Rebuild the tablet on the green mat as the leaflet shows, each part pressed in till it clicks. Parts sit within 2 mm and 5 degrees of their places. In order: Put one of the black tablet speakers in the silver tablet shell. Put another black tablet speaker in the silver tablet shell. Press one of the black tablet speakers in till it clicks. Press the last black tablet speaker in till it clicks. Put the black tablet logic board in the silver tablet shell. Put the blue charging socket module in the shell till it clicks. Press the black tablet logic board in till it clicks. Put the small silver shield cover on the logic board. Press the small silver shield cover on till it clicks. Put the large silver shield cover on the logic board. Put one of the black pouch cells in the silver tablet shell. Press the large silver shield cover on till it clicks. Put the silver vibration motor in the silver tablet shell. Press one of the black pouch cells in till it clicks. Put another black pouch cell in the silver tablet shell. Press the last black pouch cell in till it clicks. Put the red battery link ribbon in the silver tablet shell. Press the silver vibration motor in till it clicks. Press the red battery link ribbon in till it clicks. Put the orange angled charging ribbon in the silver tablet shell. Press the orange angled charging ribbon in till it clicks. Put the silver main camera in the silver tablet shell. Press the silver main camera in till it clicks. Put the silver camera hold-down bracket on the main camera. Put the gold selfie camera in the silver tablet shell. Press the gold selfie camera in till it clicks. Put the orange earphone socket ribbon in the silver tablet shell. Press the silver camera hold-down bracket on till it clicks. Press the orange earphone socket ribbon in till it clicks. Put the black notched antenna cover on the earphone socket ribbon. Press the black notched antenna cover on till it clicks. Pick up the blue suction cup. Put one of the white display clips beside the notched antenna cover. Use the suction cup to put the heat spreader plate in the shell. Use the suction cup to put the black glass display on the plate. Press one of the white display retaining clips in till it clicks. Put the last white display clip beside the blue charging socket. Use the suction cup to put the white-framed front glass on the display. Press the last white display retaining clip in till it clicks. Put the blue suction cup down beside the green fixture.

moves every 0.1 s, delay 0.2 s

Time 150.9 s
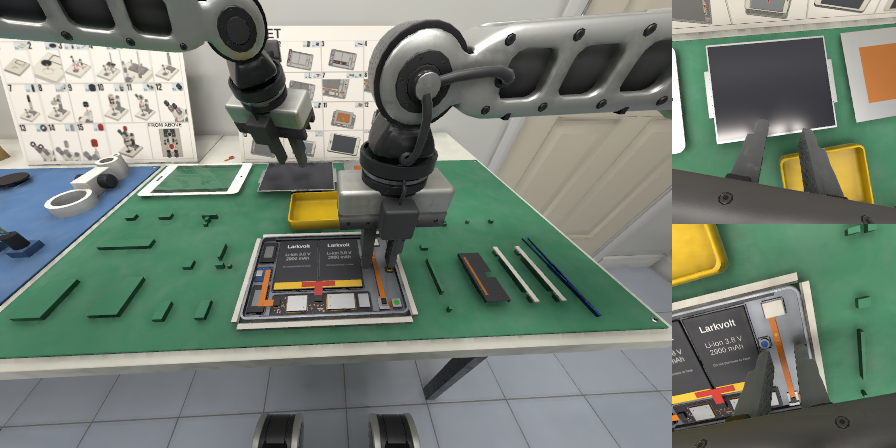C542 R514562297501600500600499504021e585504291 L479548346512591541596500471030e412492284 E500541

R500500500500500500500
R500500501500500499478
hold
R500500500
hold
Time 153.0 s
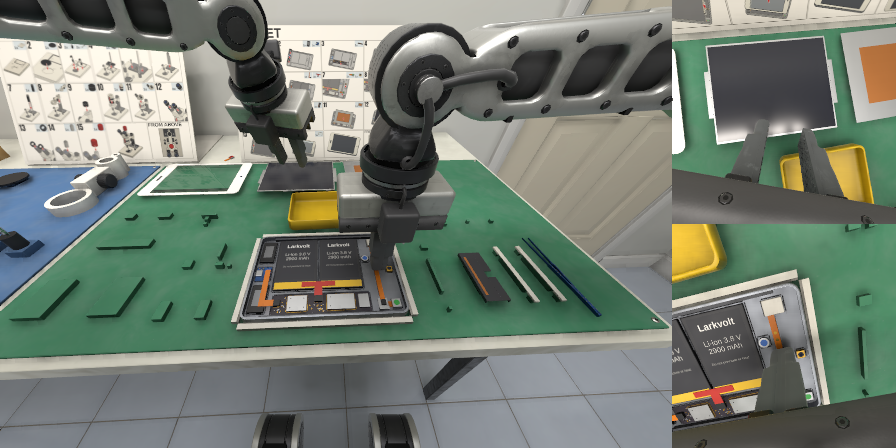C542 R514560297501600501600499503000e586503290 L479548346512591541596500471030e412492284 E500541

R522496497500529500540e520494485
R526496496500534500540e524494482
R528497496500537500540e525496480
R529498496500538500512e526499479
R529499496500538500500e525501478
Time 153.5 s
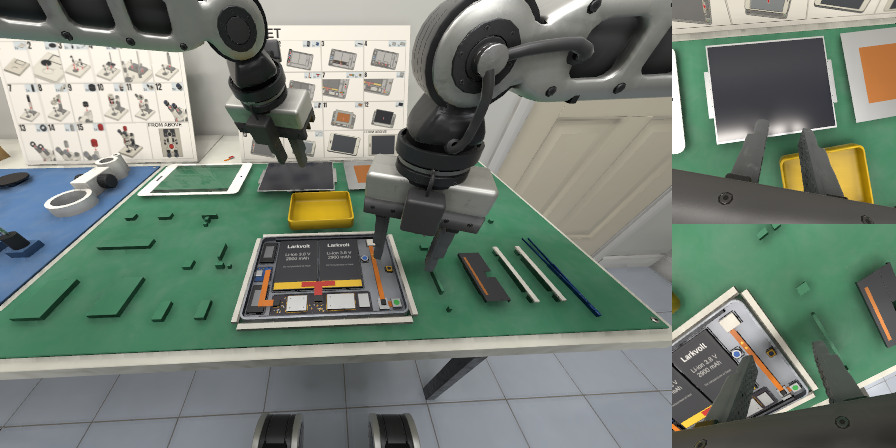C542 R524558295501600501590500456079e597501282 L479548346512591541596500471030e412492284 E500541

R529499496500538500500e524502477
R528500496500538500500e523503477
R527501496500537500500e522504477
R526502497500535500500
R521502497500527500500
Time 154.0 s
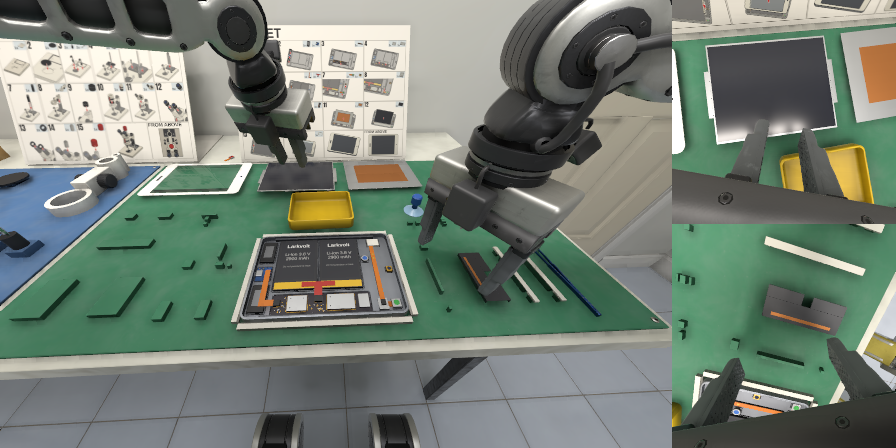C542 R539558293500600500540500409081e609502270 L479548346512591541596500471030e412492284 E500541

R514502498500518500500
R507501499500509500500
hold
hold
hold
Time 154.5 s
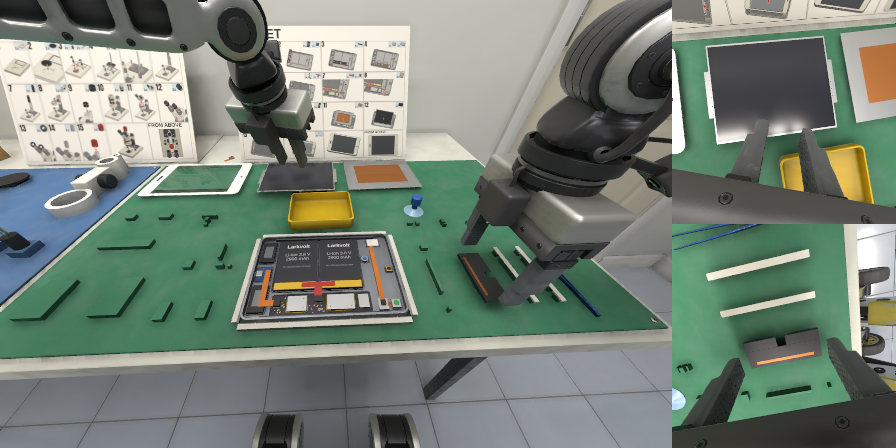C542 R548558292500600500505500400081e614505265 L479548346512591541596500471030e412492284 E500541

R500505501500501499500
R500510501
R500511501
R500508500
hold
hold
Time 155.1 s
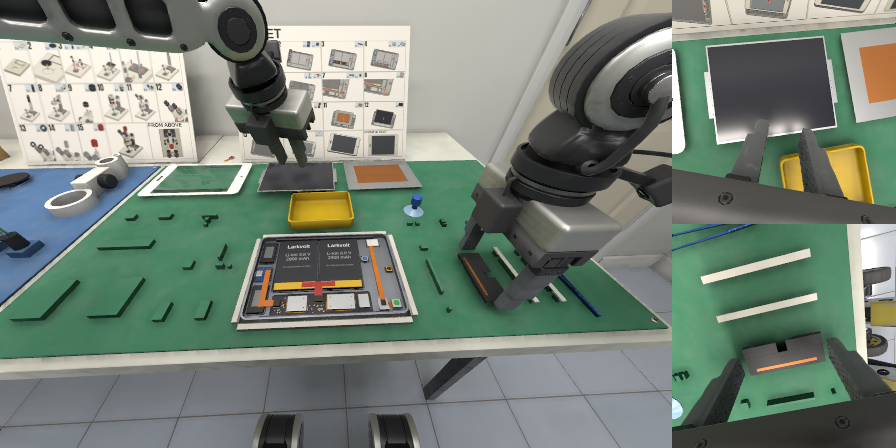C542 R548562293501600500504500400081e614506266 L479548346512591541596500471030e412492284 E500541

hold
R500500500500500500493
hold
hold
hold
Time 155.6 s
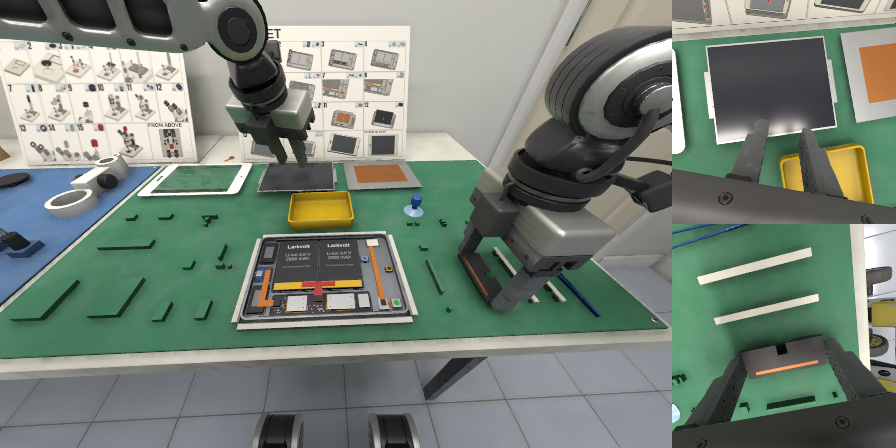C542 R548562293501600500504500400075e614506266 L479548346512591541596500471030e412492284 E500541

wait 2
R500493500
R498487501
R490488502
R479493502
R465497504e471480524
R454499505e461477530
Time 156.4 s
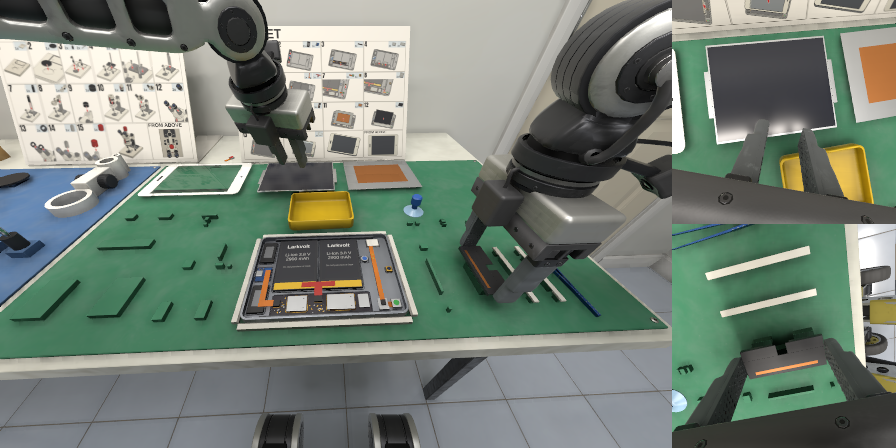C542 R545558293501600500504500400075e611503269 L479548346512591541596501471030e412492284 E500541

R448501506e454481532
R448503506e453487530
R459507505e462493523
R473509503
R487507501
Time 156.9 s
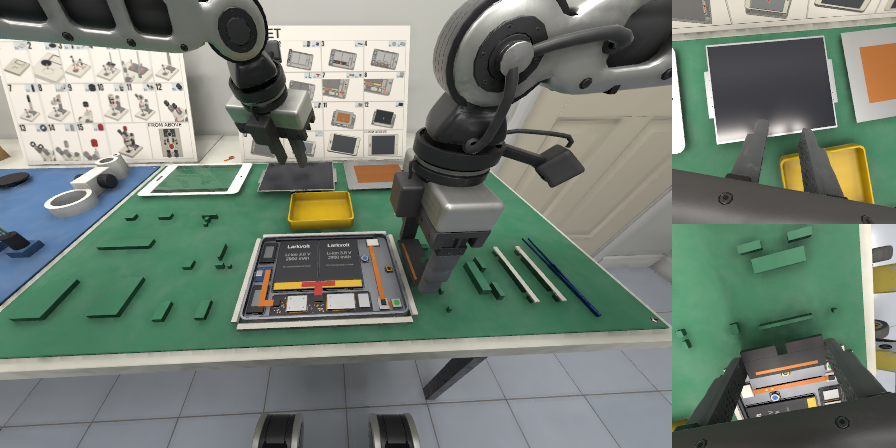C542 R520559296502600500504500400075e588494284 L479548346512591541596501471030e412492284 E500541

R495502501
hold
hold
R501502500500499501500
R501505500
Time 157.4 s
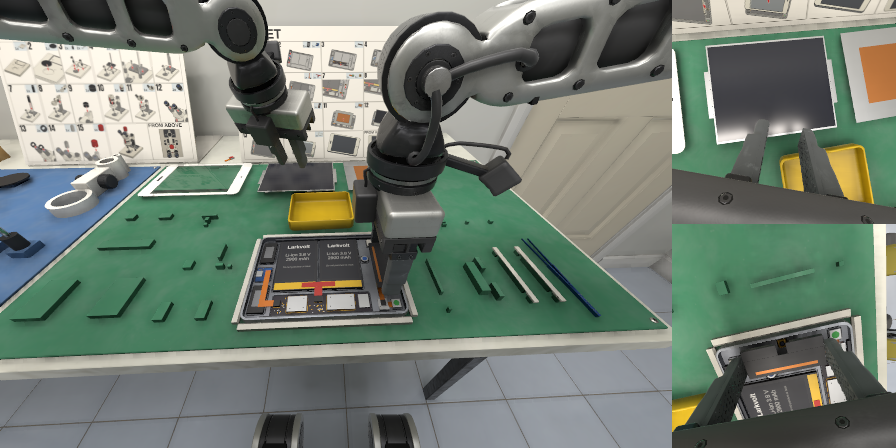C542 R515561296501600500504500400075e585494286 L479548346512591541596501471030e412492284 E500541

R501505500500500501500
R500504500
hold
hold
hold
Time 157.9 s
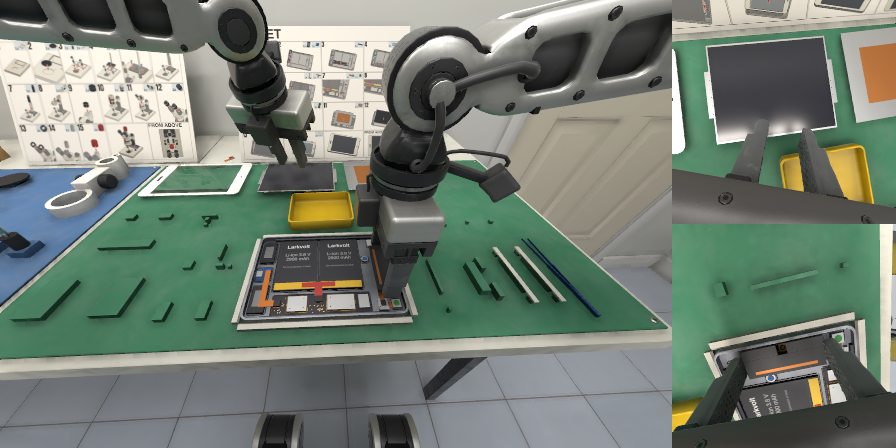C542 R515563296499600500505500400075e586496286 L479548346512591541596500471030e412492284 E500541

R500500500500500500504
hold
R500499500
R500497500
R500496500
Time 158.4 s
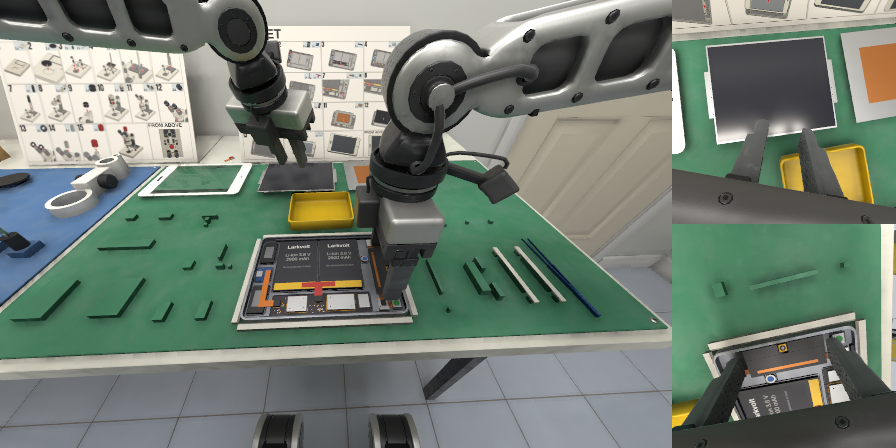C542 R515563296500600500505500400079e586495286 L479548346512591541596500471030e412492284 E500541

hold
hold
hold
R500500500500500500460
hold
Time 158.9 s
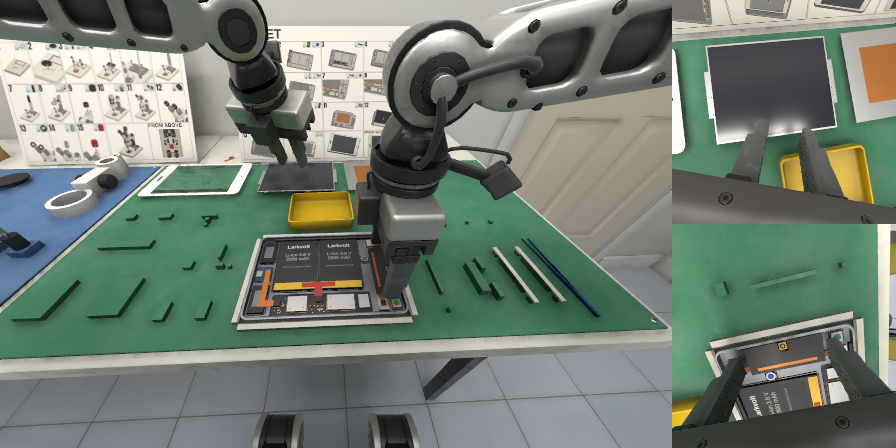C542 R515562296499600500505500400079e586495286 L479548346512591541596500471030e412492284 E500541

hold
hold
R500502500
R500506500499500499500
R499510499
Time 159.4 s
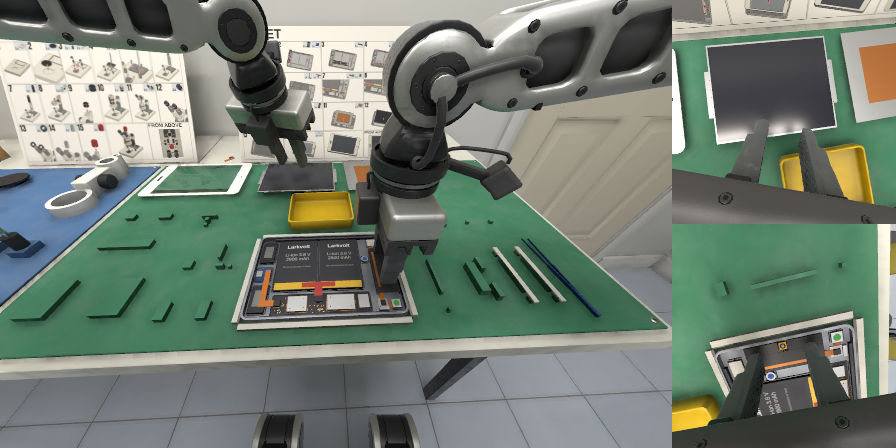C542 R515562296499600500505500400039e586495286 L479548346512591541596500471030e412492284 E500541

R499511500
R500513499
hold
R499510499
R499505499
R499503499
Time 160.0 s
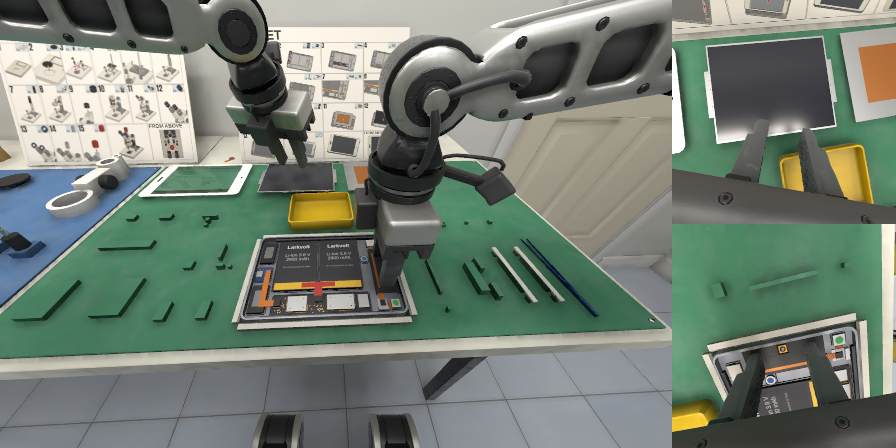C542 R515564297500600500504500400039e585496287 L479548346512590541596501471030e412493285 E500541

hold
R499503499
hold
hold
R500495500
R501489500500499500500
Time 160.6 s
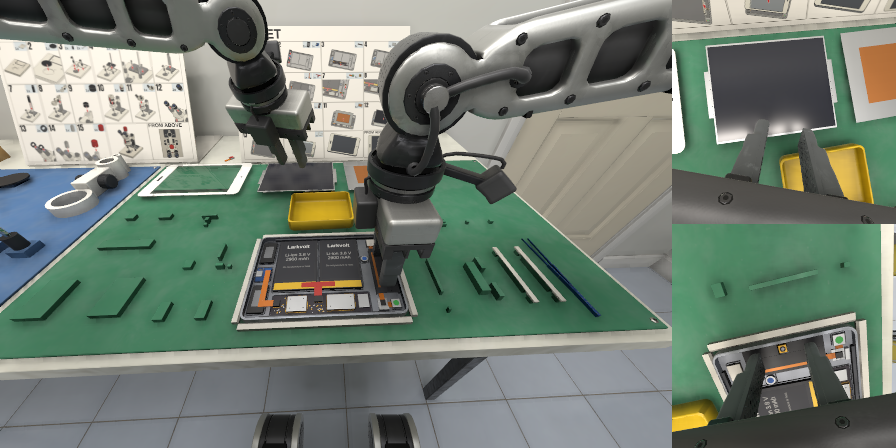C542 R515563296501600500504500400039e585496287 L479548346512591541596501471030e412492285 E500541

R507487500500494500500
R514491500500488500473
R526496499500478500500e524506488
R534498499500470500500 L502500500
R541499498500465500500 L510501497
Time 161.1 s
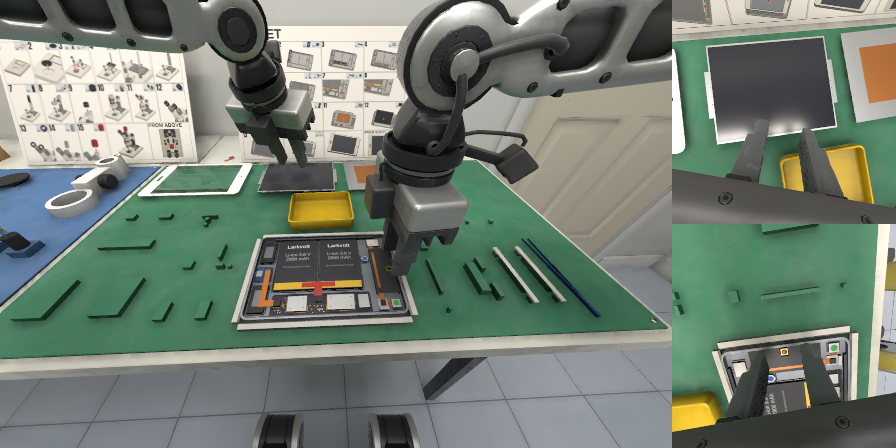C542 R521559296501600500523500403012e592496283 L479548346512591541596500471030e412492284 E500541

R543500498499463500500 L521503494
R545500498499462500500 L535504491
R545499499500461500500e534521471 L546504488e536493509
R545500499500461499500e530520468 L553504486e543492509
R544501498500461499500e527521468 L556504485e547495508
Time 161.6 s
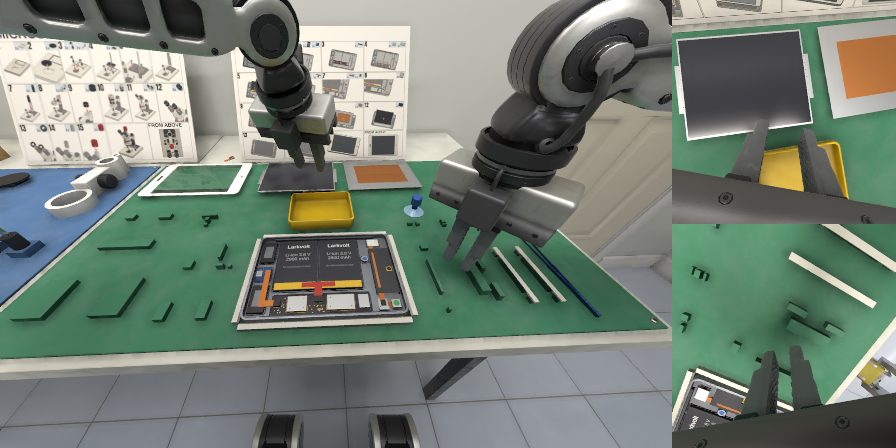C542 R544558295500600500578500438012e612508270 L493549343512591541596501471030e423491288 E500541

R543501498500463500500e524521468 L558505485e549498507
R540501498499465500500 L558505485e551500505
R531502499500472499500 L556504485e550503501
R521503500500481499500 L552504486e547506499
R510501500500491499500 L541503489e537506498
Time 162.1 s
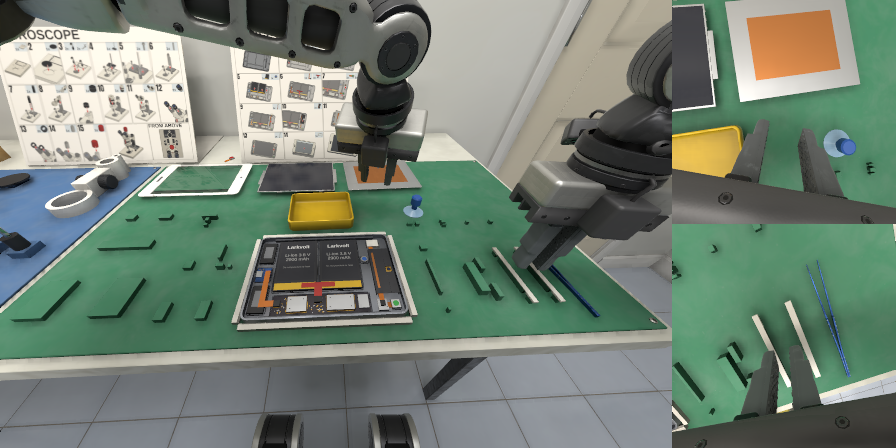C542 R565559294500600500600500497012e623518254 L523552335512591541596501471030e449490291 E500541

R503500500 L528502493e525504498
L513502497
R500501500500500500500 L504501499
hold
R500500500
